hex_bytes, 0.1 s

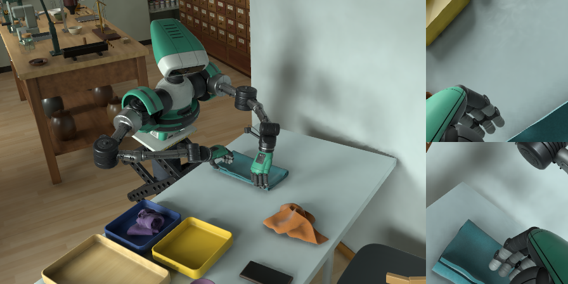R -22 1011 1690, 26 92 30, 61 -39 69, 29, tips 15 25 124, 21 69 126, 4 69 126, -13 70 122, -27 72 109. L 141 1014 1558, 25 93 27, 62 -37 69, 32, tips 15 -23 124, 21 -70 125, 4 -70 125, -13 -71 122, -28 -73 110. Base. Camera 1075, -3 47 88, 100 6 0

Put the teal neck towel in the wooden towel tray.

82280F79E8397F182FA148008008008008008008008008008008008008018158007F18237A686680F7BCA027FF8128008007EC8008008008008007EC8008007ED800800800800
